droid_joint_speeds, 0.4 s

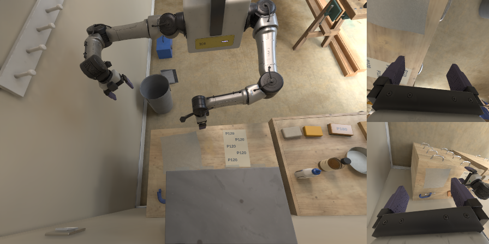R joints 50 91 -33 111 110 -98 0, 376 -481 365, 5 25 -97, -42 88 21, 94. L joints 78 2 -96 87 78 -83 7, 454 -106 126, 0 0 -100, -98 -17 0, 94. Torso joints 429. Base. Camera 852 -114 1019, -40 -9 -91, 2 99 -11

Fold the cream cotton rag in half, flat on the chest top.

[0.56, -0.51, -1.07, -0.06, -0.60, 0.26, -0.53, 0.00, -0.01, 0.00, 0.00, 0.00, -0.01, 0.00, 0.00, 0.00, 0.001, 0.000, 0.000, 0.000]
